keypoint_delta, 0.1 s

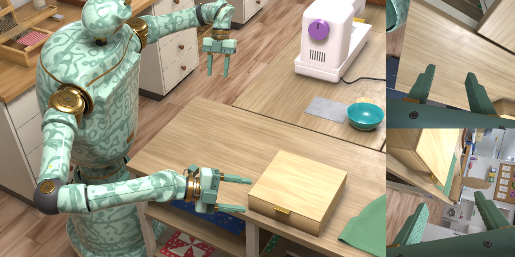R 57 957 891, 97 24 0, 23 -90 37, 70. L 12 950 1474, -13 91 -40, 95 0 -31, 46. Base. Camera 1945, -5 63 78, 100 8 0

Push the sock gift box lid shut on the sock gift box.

R478481501500500501500499501 L500500500500500500500500500 B500500500
